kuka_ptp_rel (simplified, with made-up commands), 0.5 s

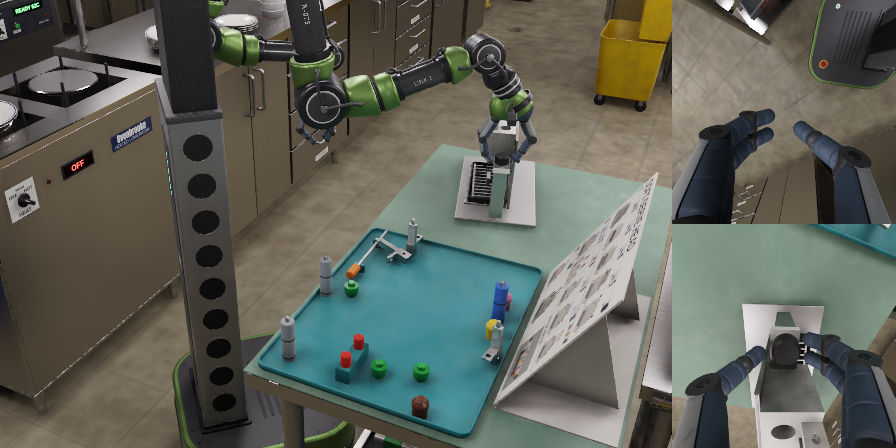R joints 9 1 108 -8 -72 -167, 517 -302 1060, -2 1 -100, -93 37 3, 41, tips 0 -29 145, 12 29 147, -12 29 147. L joints 2 -27 109 0 -110 0, 250 227 911, 19 1 -98, -98 -4 -19, 20, tips 0 19 145, 12 -18 147, -12 -18 147. Torso joints 841. Base. Camera -266 -1610 1772, 25 82 -51, 96 -29 0

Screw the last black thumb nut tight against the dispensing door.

R: PTP_REL {A1 -0.04, A2 0.03, A3 -0.19, A4 -0.04, A5 0.16, A6 0.07}
R: GRIP(32.8)
R: SET_thumb({thumb_x 0.0, thumb_y 5.3, thumb_z -0.1})
R: SET_index({index_x 0.0, index_y -5.9, index_z -0.1})
R: SET_middle({middle_x 0.0, middle_y -4.4, middle_z 0.0})
L: GRIP(20.8)
